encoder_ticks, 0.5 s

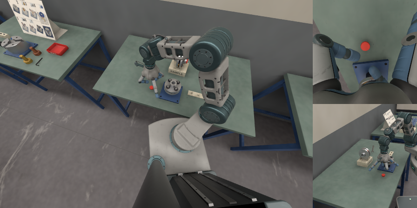R joints 53 -99 26 97 0 58 121, 445 153 77, -1 -1 -100, 24 -97 1, 34, tips 0 -26 128, 124 0 138, 0 26 127, -124 0 138. Torso joints 584. Base. Camera 1 158 683, 42 -4 -91, -9 -100 0
2656,927,2347,3149,2049,2704,3428,34,0,-26,128,124,0,138,0,26,127,-124,0,138,584,0,0,2048

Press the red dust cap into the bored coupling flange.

2658,926,2399,3176,2046,2618,3435,34,0,-27,128,123,0,139,0,27,127,-124,0,138,584,0,0,2048
